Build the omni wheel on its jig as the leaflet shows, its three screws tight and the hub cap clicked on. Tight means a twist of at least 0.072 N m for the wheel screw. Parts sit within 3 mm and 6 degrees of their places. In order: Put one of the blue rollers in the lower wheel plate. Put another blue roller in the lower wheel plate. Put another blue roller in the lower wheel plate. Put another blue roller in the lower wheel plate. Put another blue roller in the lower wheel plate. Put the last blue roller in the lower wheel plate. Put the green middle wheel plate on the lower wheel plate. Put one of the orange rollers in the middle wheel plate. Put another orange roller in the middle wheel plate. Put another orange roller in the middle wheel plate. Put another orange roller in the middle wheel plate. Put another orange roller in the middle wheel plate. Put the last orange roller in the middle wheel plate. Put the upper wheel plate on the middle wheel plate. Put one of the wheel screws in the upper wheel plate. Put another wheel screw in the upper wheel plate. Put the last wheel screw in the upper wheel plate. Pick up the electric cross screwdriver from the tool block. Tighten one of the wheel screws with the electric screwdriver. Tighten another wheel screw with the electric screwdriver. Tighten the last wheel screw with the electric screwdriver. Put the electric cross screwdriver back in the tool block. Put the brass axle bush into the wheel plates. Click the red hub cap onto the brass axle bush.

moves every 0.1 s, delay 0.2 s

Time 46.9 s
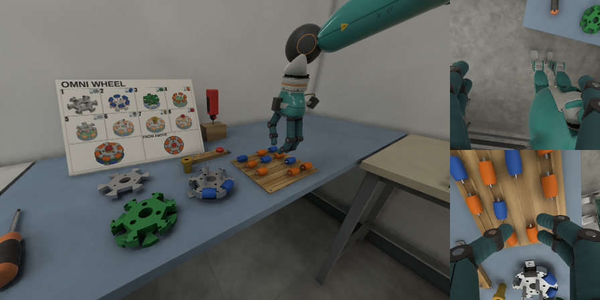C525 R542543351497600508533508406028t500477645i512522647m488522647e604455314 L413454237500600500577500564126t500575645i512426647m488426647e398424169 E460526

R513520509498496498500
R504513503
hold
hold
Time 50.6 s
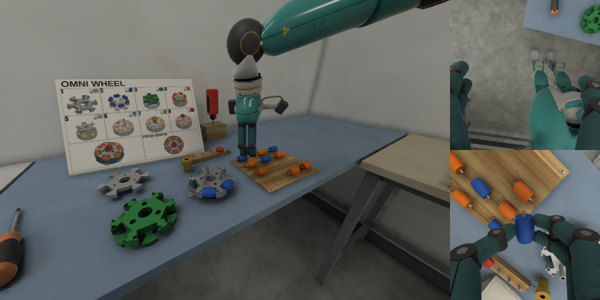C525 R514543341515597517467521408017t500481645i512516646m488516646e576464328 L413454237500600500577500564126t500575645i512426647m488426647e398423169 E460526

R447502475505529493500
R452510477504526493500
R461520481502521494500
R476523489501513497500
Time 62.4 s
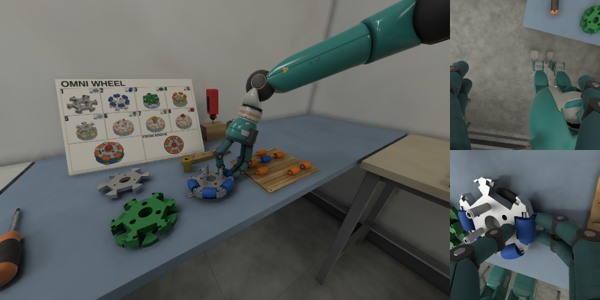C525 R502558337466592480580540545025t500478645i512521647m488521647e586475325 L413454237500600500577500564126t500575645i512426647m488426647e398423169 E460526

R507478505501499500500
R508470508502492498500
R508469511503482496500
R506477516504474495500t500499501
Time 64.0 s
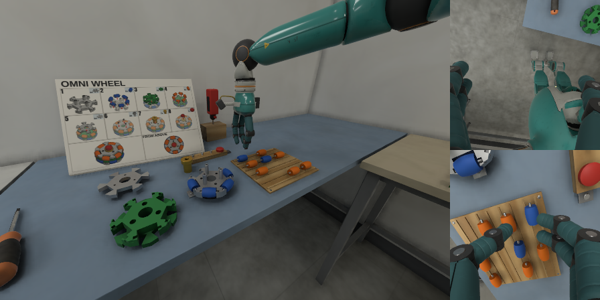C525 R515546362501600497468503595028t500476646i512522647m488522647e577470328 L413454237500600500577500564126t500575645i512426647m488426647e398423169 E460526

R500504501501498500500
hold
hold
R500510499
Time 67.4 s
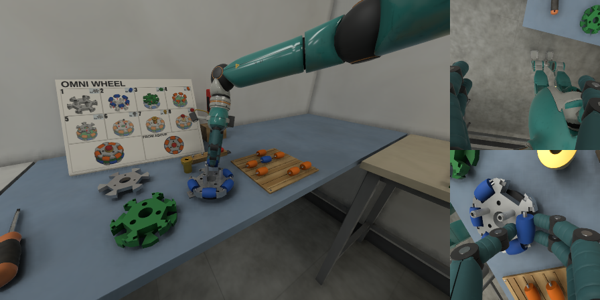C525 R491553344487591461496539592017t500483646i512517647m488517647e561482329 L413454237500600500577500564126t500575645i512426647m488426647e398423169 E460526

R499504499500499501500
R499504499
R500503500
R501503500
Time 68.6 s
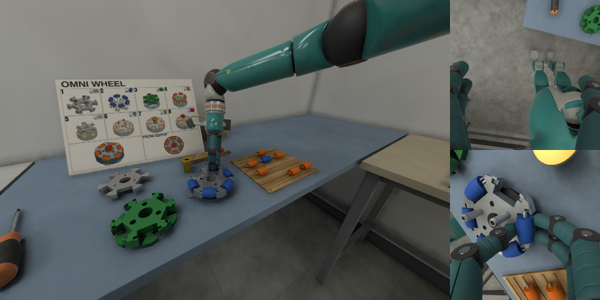C525 R491557344497592461499539592017t500483646i512517647m488517647e554483329 L413454237500600500577500564126t500575645i512426647m488426647e398423169 E460526

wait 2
Rt500508497i500493498m500493498
Rt500503499i500498499m500498499
Rt500499500i500501500m500501500
Rt500498500i500502500m500502500
Rt500497500i500503500m500503500
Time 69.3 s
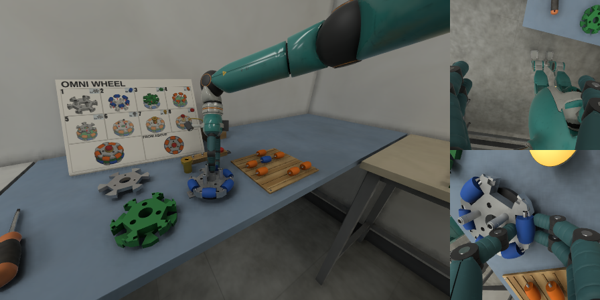C525 R491558344499592461500539592019t500482646i512518647m488518647e552483329 L413454237500600500577500564126t500575645i512426647m488426647e398423169 E460526

Rt500496500i500504500m500504500
hold
Rt500497500i500501500
R500498501
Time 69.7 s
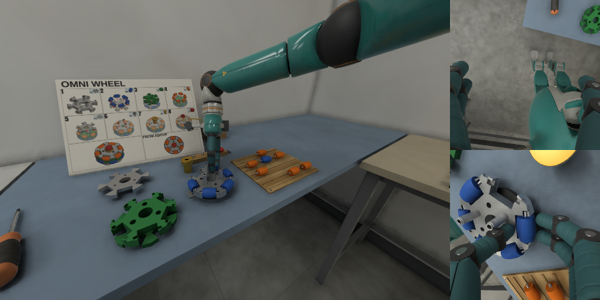C525 R491558344499592461500539592026t500478646i512522647m488522647e552483329 L413454237500600500577500564126t500575645i512426647m488426647e398423169 E460526

R500487505
R502475509
R514467511503497500500m500499500
R528466511507493500500
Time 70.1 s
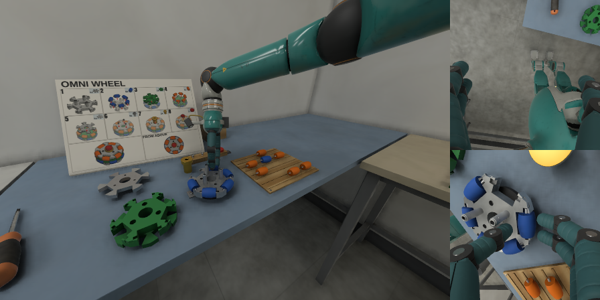C525 R491554345499592461500539592029t500476646i512522647m488523647e552482329 L413454237500600500577500564126t500575645i512426647m488426647e398423169 E460526

R542477514511490501500
R552492516513488501500
R557500517514488502500
R556501518514487503500
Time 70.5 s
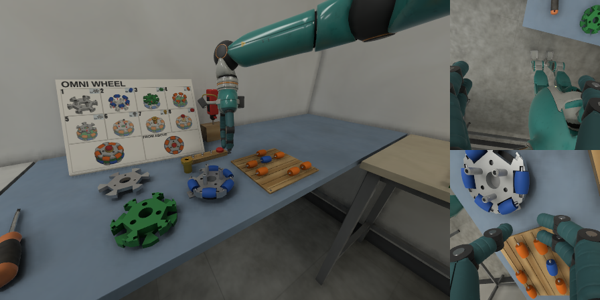C525 R505543351502596474489526596029t500476646i512522647m488522647e564473330 L413454237500600500577500564126t500575645i512426647m488426647e398423169 E460526

R552506517513488503500
R545512515511490502500
R530517510508493502500e522494491
R514518505
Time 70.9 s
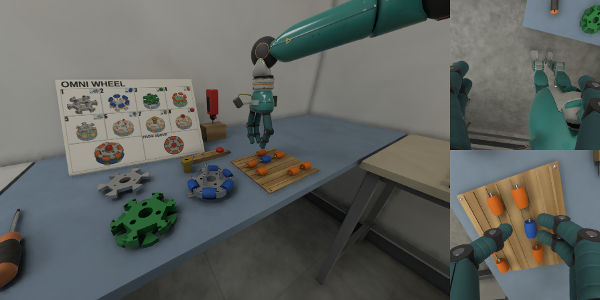C525 R529545359501600495471505596029t500476646i512522647m488522647e587467325 L413454237500600500577500564126t500575645i512426647m488426647e398423169 E460526

R505512501501499500500
R501504500
hold
hold
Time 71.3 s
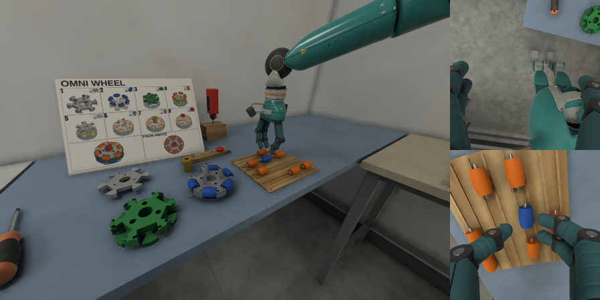C525 R535550361500600500466500594029t500476646i512522647m488522647e593465322 L413453237500600500577500564126t500575645i512426647m488426647e398423169 E460526

R499510501
R499519501500499500500
R499521500
R500517501
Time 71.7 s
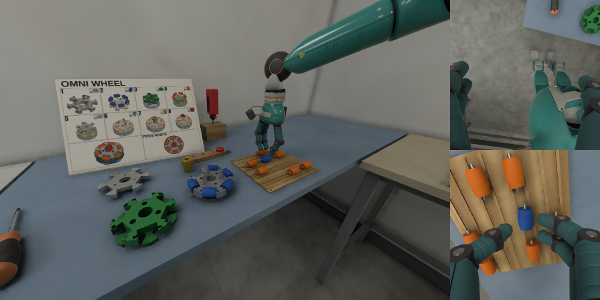C525 R535553361500600500466500594029t500476646i512522647m488522647e593466322 L413453237500600500577500564126t500575645i512426647m488426647e398423169 E460526

R500512500
R501506500
hold
hold
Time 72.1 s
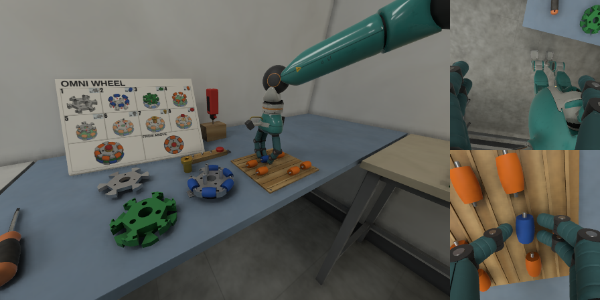C525 R535560361500600500465500594029t500476646i512522647m488522647e591470323 L413453237500600500577500564126t500575645i512426647m488426647e398423169 E460526

R500501500t500505500i500495500m500495500
Rt500506500m500494500
Rt500506500i500495500m500494500
Rt500506500i500494500m500494500
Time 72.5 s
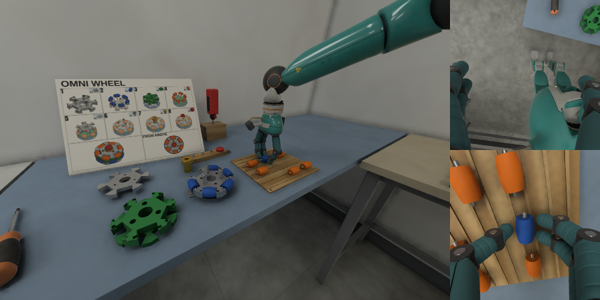C525 R535560362500600500466500594024t500479646i512520647m488520647e591470323 L413453237500600500577500564126t500575645i512426647m488426647e398423169 E460526

Rt500502499i500499499m500498499
Rt500506498i500496499m500495498
R500498500t500510496i500494497m500492497
R499486500t500513495i500491497m500490496
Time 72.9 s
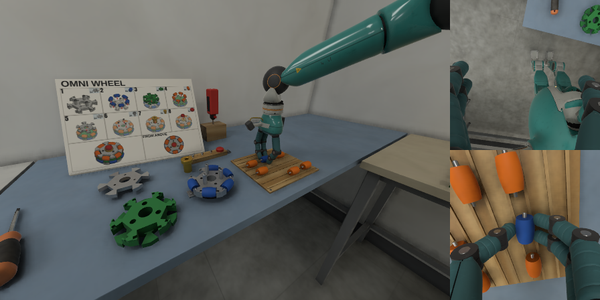C525 R535560362500600500466500594019t500481646i512518647m488517647e591470323 L413453237500600500577500564126t500575645i512426647m488426647e398423169 E460526

R496472499499499500500t500512495
R485463493497495498500i500491497m500490496
R470462486495490495500
R455475481494485493500
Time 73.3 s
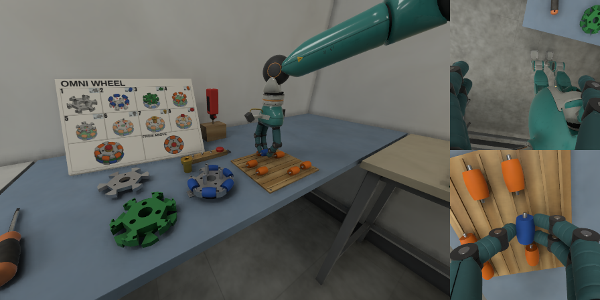C525 R533552361500600499464501593017t500482646i512517647m488517647e592468323 L413453237500600500577500564126t500575645i512426647m488426647e398423169 E460526

R446490478493481491500e445508516
R442497476492480489500
R441498476493481489500
R441501474494481489500
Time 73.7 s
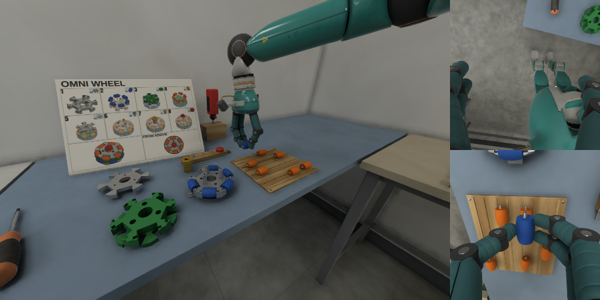C525 R513543352513599491444515581017t500483645i512517647m488517647e576468328 L413454237500600500577500564126t500575645i512426647m488426647e398424169 E460526

R442502475495481489500
R448509478497483490500
R457518481498486491500
R474523488499491495500
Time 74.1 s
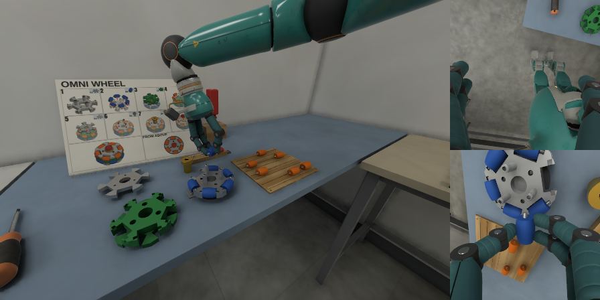C525 R488543341533594488427533560017t500483645i512517647m488517647e544474329 L413454237500600500577500564126t500575645i512426647m488426647e398423169 E460526

R489522495500496498500
R498514499
hold
hold
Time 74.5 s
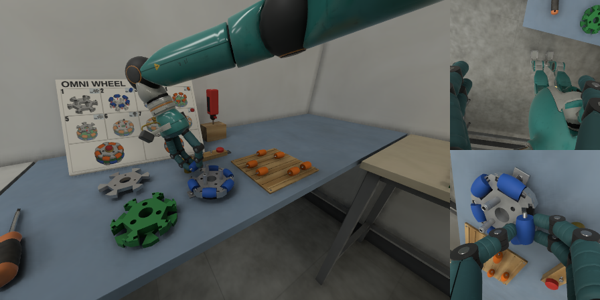C525 R479552337541591491424539551017t500483645i512517647m488517647e525480322 L413454237500600500577500564126t500575645i512426647m488426647e398423169 E460526

R500500500
hold
R501503500499499501500
R501505500499497501500
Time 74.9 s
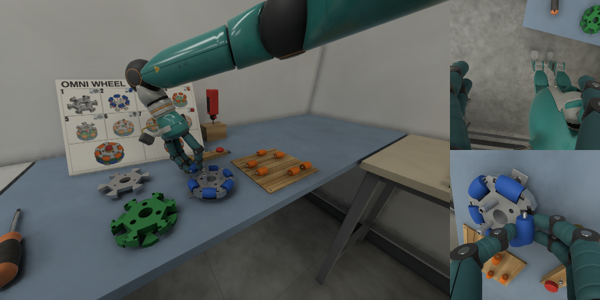C525 R479553337540591491423539551017t500483645i512517647m488517647e525481322 L413454237500600500577500564126t500575645i512426647m488426647e398423169 E460526

R501505500499498500500
R500504500
R500504499
R500503499
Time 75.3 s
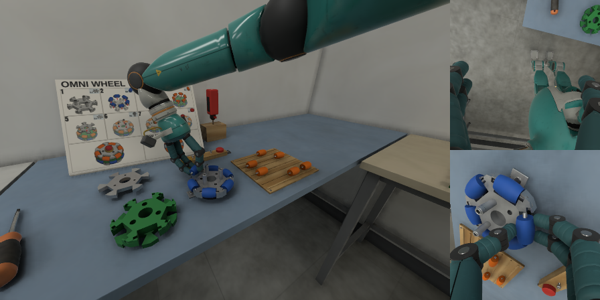C525 R479555337540591491422539549017t500483645i512517647m488517647e525481322 L413454237500600500577500564126t500575645i512426647m488426647e398423169 E460526

R500502500498500502500
R500503501495500503500
R501503502493500504500
R501504502493500505500
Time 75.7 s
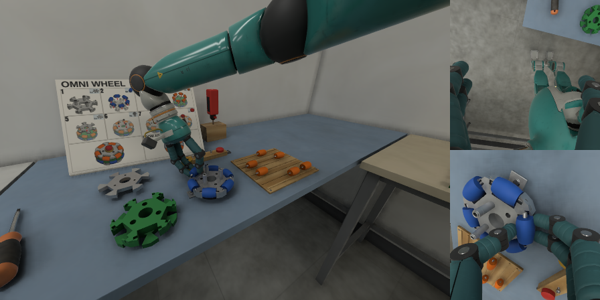C525 R479556337538592489421539548017t500483645i512517647m488517647e525482322 L413454237500600500577500564126t500575645i512426647m488426647e398423169 E460526

R501504502495500503500
R501504501497500501500
hold
hold
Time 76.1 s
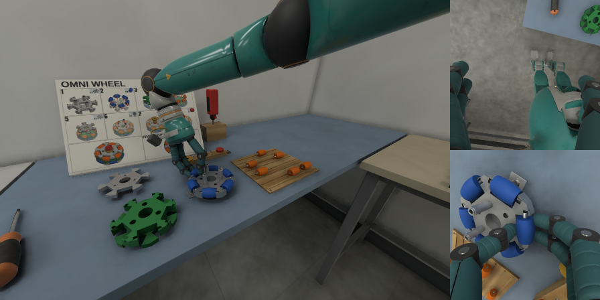C525 R479557337534592481419539544017t500482645i512517647m488517647e527484322 L413454237500600500577500564126t500575645i512426647m488426647e398423169 E460526

hold
R500501500t500506498i500495498m500495498
Rt500499500i500499500m500499500
Rt500498500i500502500m500501500
Rt500498500i500503500m500503500
Rt500497500i500504500m500504500
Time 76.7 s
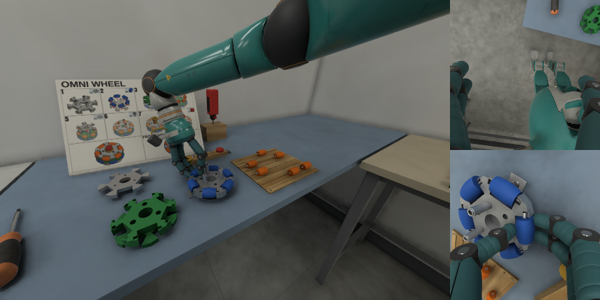C525 R479558337534592480419539544018t500481646i512517647m488517647e526484322 L413454237500600500577500564126t500575645i512426647m488426647e398423169 E460526

Rt500497500m500504500
Rt500497500m500504500
Ri500501500
Rt500498500
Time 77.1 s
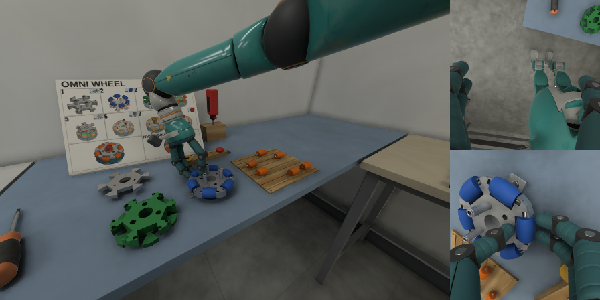C525 R479558337534592480419539544025t500478646i512521647m488520647e527484322 L413454237500600500577500564126t500575645i512426647m488426647e398423169 E460526

Rm500502500
R499495502
R496485504
R493472502500500501500
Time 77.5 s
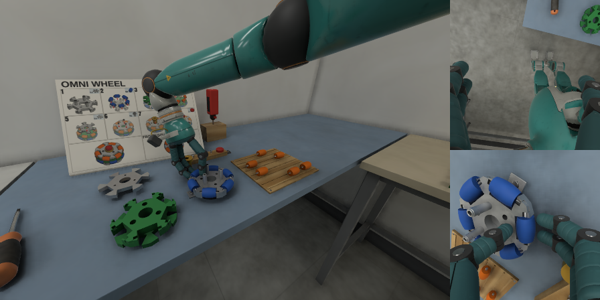C525 R479558337534592480419539544028t500477645i512522647m488523647e527484322 L413454237500600500577500564126t500575645i512426647m488426647e398423169 E460526

R492461496500500502500t500501500m500499500
R489462484502501505500
R484472469505501509500
R480483458507501511500
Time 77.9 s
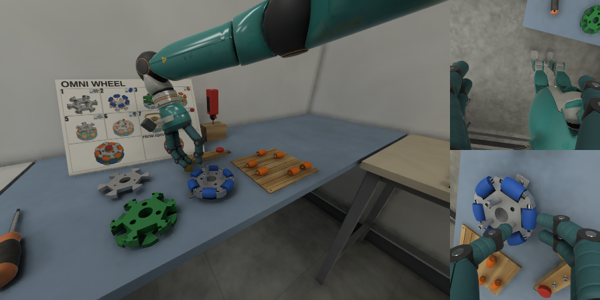C525 R477547337532593481419538544029t500476646i512522647m488524647e527478323 L413454237500600500577500564126t500575645i512426647m488426647e398423169 E460526

R477491453508502513500
R477496453508502513500
R479498456507502512500
R483498464505501510500
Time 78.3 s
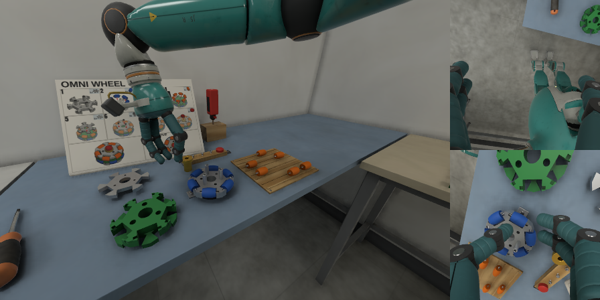C525 R468538321516598490415519549028t500477645i512522647m488523647e532473326 L413454237500600500577500564126t500575645i512426647m488426647e398423169 E460526

R488498475503501507500
R493499485502500504500
R497500493501500502500
hold
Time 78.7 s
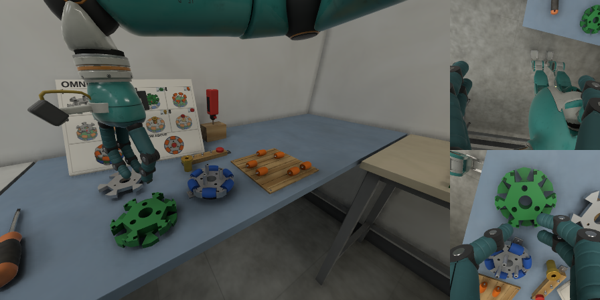C525 R460537306502600499414502552028t500477645i512522647m488523647e531473325 L413454237500600500577500564126t500575645i512426647m488426647e398423169 E460526

hold
R500500501
R500504501t500492500i500508500m500508500
R500512500t500483500i500517500m500516500
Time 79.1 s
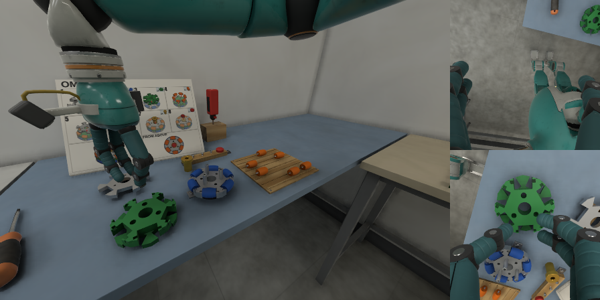C525 R459537304500600500414500552028t500477645i512522647m488523647e530473325 L413454237500600500577500564126t500575645i512426647m488426647e398423169 E460526

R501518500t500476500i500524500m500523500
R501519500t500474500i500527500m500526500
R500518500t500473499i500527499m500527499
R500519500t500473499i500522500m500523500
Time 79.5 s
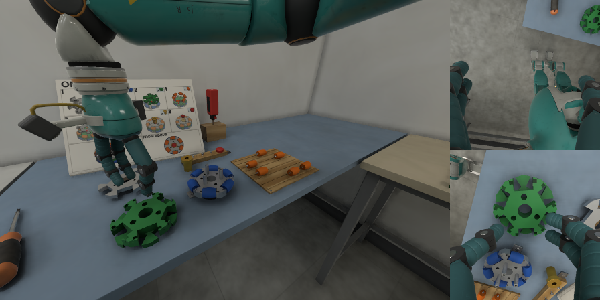C525 R459542304500600500414500552058t500462646i512536647m488537647e530476325 L413454237500600500577500564126t500575645i512426647m488426647e398423169 E460526

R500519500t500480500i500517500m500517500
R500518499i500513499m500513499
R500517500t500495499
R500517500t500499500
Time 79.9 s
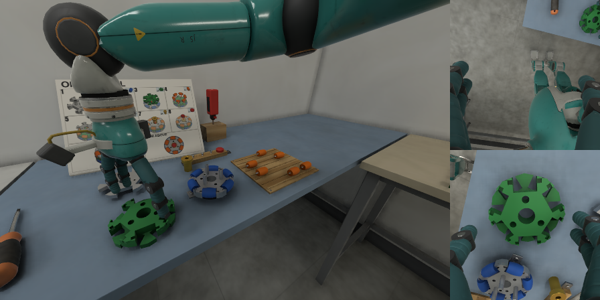C525 R459550304500600500414500552121t500429646i512567647m488567647e530480324 L413454237500600500577500564126t500575645i512426647m488426647e398423169 E460526

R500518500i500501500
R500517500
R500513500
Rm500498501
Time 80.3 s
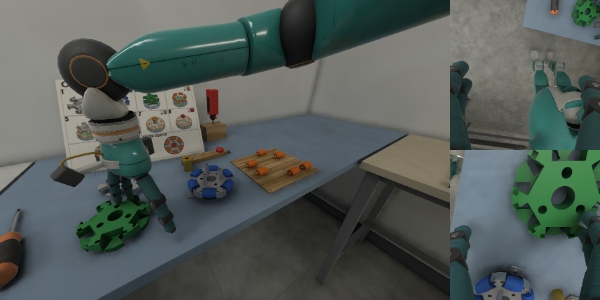C525 R459557304500600500414500552126t500424646i512575646m488575646e530484323 L413454237500600500577500564126t500575645i512426647m488426647e398423169 E460526

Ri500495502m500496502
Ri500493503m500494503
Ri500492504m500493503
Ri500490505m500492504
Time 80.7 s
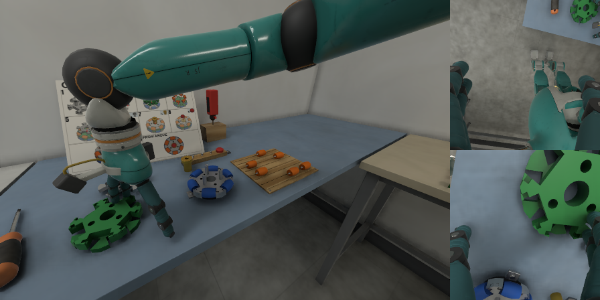C525 R458559304496600502414496551126t500424646i512579644m488578644e530485324 L413454237500600500577500564126t500575645i512426647m488426647e398424169 E460526

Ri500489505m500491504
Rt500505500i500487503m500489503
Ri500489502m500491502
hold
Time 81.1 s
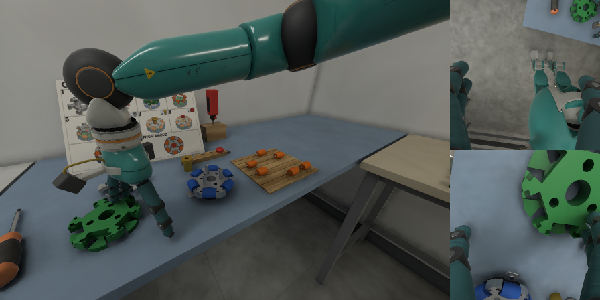C525 R458559304496600502414495551126t500425646i512579645m488578645e530485324 L413454237500600500577500564126t500575645i512426647m488426647e398424169 E460526

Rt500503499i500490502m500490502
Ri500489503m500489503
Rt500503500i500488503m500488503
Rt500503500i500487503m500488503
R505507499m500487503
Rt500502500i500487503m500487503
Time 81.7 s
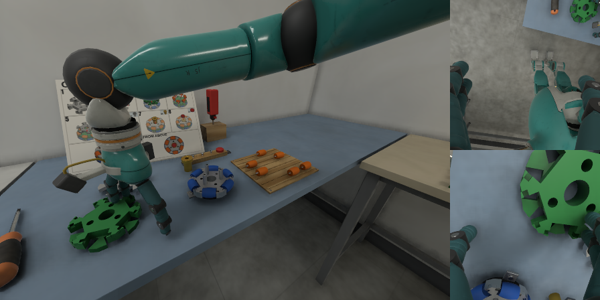C525 R458559304496600502414495551126t500432645i512576643m488576643e530485324 L413454237500600500577500564126t500575645i512426647m488426647e398424169 E460526

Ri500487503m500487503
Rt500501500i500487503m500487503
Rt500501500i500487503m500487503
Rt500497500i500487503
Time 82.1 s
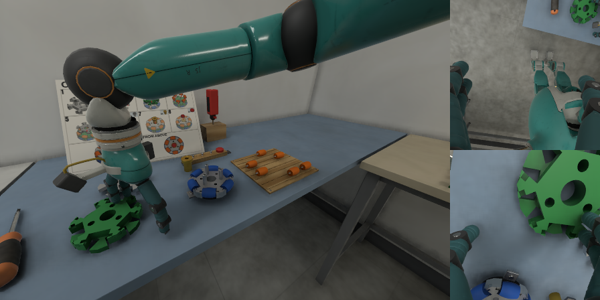C525 R458559304496600502414495551120t500435646i512572643m488572643e531485324 L413454237500600500577500564126t500575645i512426647m488426647e398424169 E460526

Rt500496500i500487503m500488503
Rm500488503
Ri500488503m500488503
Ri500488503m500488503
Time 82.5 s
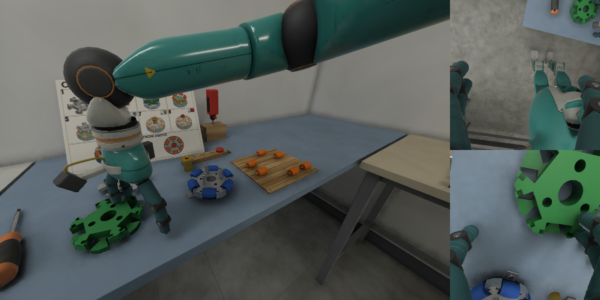C525 R458559304496600502414495552119t500433646i512569644m488569644e531485324 L413454237500600500577500564126t500575645i512426647m488426647e398424169 E460526

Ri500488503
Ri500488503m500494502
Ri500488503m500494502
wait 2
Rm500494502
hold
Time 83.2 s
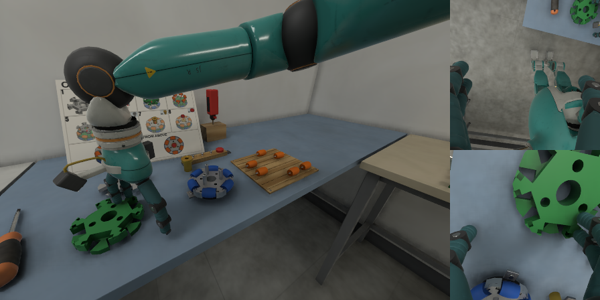C525 R458559304495600502415495552119t500431646i512568644m488567645e531485324 L413454237500600500577500564126t500575645i512426647m488426647e398424169 E460526

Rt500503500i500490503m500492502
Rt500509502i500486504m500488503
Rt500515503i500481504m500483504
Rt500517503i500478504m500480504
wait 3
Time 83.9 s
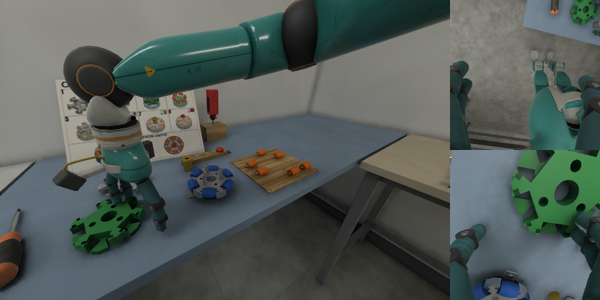C525 R458558305495600502415494552102t500445648i512565645m488564646e531485324 L413454237500600500577500564126t500575645i512426647m488426647e398424169 E460526

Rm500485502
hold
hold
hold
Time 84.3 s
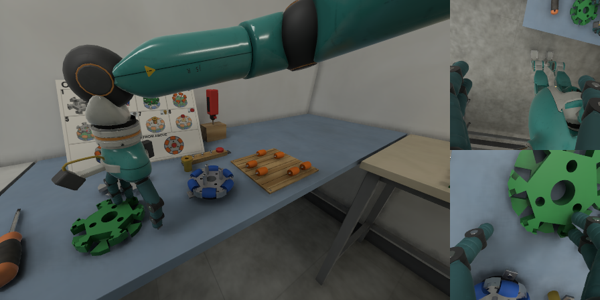C525 R457558305495600503415494552093t500452649i512562646m488561646e531485324 L413454237500600500577500564126t500575645i512426647m488426647e398424169 E460526

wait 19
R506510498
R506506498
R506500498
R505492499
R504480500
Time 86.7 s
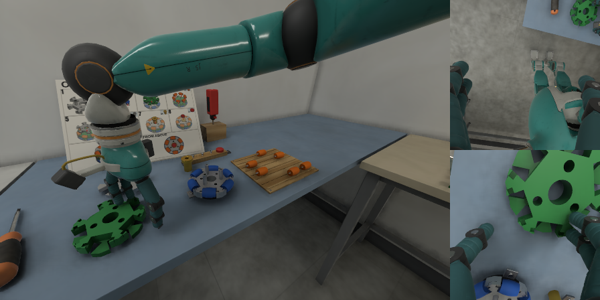C525 R458557304496600502414495552088t500452649i512558646m488557647e531484324 L413454237500600500577500564126t500575645i512426647m488426647e398423169 E460526

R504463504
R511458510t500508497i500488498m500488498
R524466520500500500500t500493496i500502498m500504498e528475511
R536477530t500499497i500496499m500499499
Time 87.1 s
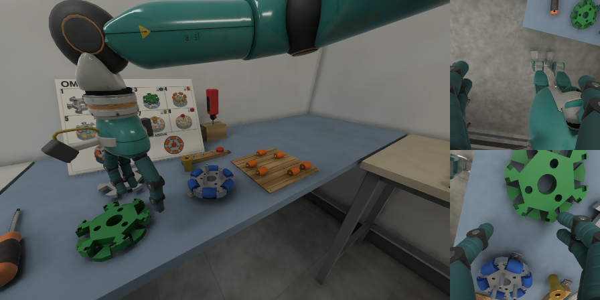C525 R460546305499600501414499552077t500452649i512546648m488547648e532479325 L413453237500600500577500564126t500575645i512426647m488426647e398423169 E460526

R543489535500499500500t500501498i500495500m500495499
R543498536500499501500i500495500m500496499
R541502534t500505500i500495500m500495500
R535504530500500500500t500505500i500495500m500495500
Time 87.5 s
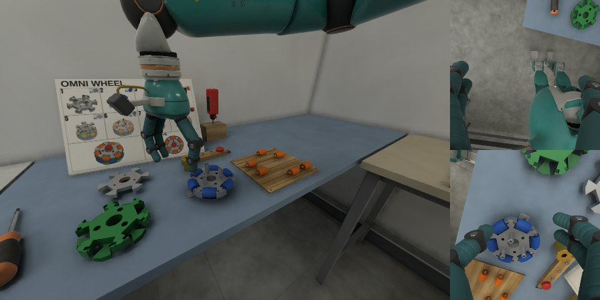C525 R476537319498600501414497551070t500454645i512539647m488542647e548470330 L413453237500600500577500564126t500575645i512426647m488426647e398423169 E460526

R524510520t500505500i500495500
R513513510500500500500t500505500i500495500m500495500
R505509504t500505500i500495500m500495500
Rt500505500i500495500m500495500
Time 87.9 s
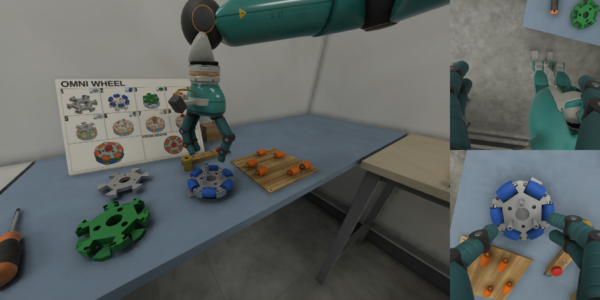C525 R490539329497600501414497551059t500459645i512534647m488537646e565469330 L413453237500600500577500564126t500575645i512426647m488426647e398423169 E460526

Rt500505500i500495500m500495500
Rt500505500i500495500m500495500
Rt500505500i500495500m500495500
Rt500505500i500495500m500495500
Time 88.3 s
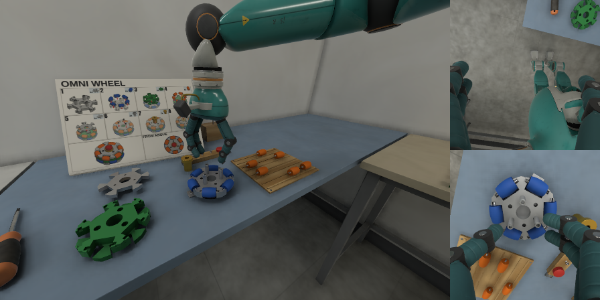C525 R490540330497600502414496551047t500465645i512529647m488531646e566470330 L413453237500600500577500564126t500575645i512426647m488426647e398423169 E460526

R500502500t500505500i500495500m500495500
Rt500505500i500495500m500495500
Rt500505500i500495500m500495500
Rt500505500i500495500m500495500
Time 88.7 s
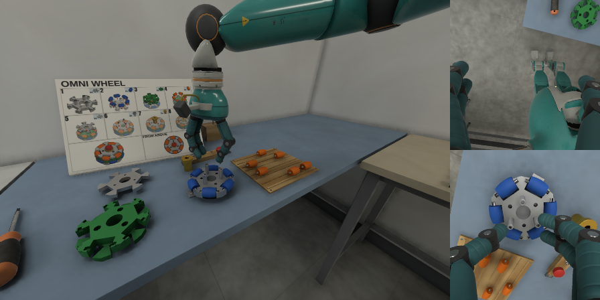C525 R490541330497600502414496551036t500471645i512523647m488525646e566470330 L413453237500600500577500564126t500575645i512426647m488426647e398423169 E460526

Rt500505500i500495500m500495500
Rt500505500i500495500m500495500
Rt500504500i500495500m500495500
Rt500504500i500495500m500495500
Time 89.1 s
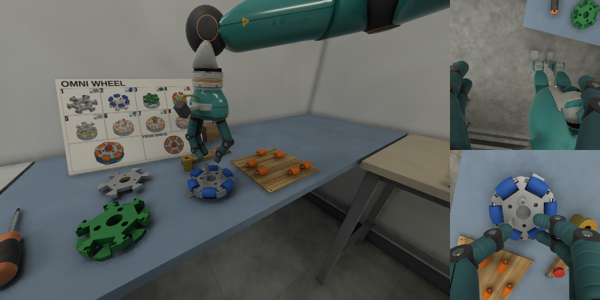C525 R490541330497600502414496551024t500477645i512517647m488520646e566470330 L413453237500600500577500564126t500575645i512426647m488426647e398423169 E460526

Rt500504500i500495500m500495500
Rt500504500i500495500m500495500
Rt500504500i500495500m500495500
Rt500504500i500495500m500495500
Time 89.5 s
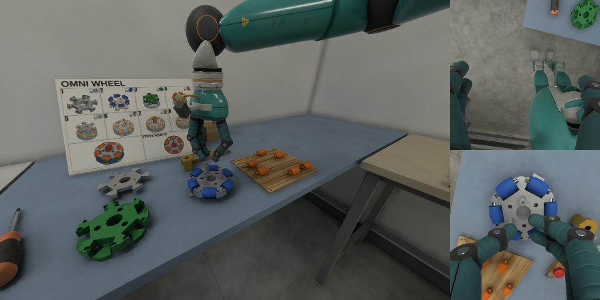C525 R490541330497600501414496551013t500482645i512511647m488514647e566470330 L413453237500600500577500564126t500575645i512426647m488426647e398423169 E460526

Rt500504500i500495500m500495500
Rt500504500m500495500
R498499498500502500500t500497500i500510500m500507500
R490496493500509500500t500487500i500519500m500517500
